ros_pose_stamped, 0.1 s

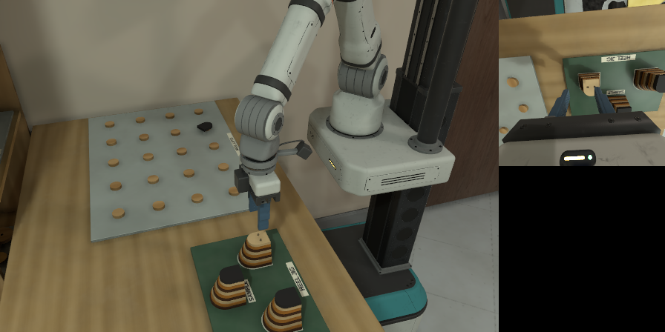R 447 359 110, 0 0 -100, -6 100 0, 47. Base. Camera 630 1005 709, -20 -79 -58, -97 25 0
pose: {position: {x: 0.4474, y: 0.3591, z: 0.1101}, orientation: {x: 0.030, y: -1.000, z: 0.000, w: 0.001}}
gripper: {position: 0.0474}
base: {forward: 0.0000, left: 0.0000, turn_left: 0.000}

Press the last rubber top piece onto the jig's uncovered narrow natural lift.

pose: {position: {x: 0.4520, y: 0.3022, z: 0.1187}, orientation: {x: -0.024, y: -1.000, z: 0.000, w: 0.001}}
gripper: {position: 0.0525}
